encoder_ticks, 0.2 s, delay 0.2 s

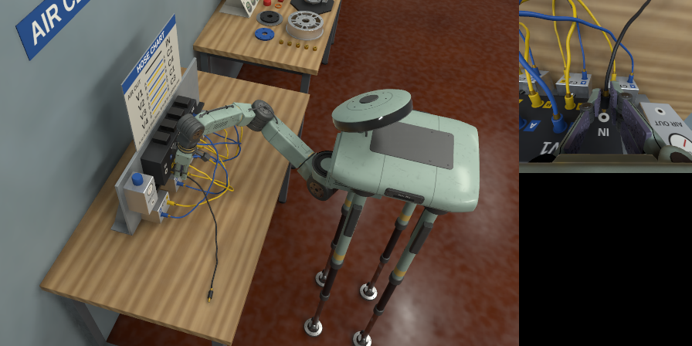R joints 27 112 -66 86 100 -108 59, 739 170 209, 21 1 -98, -8 100 0, 15. Torso joints 579. Base. Camera 216 1169 1528, 15 -63 -76, -96 -28 4
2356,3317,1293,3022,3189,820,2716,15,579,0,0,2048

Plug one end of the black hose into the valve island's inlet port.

2338,3315,1283,2982,3173,821,2689,0,579,0,0,2048
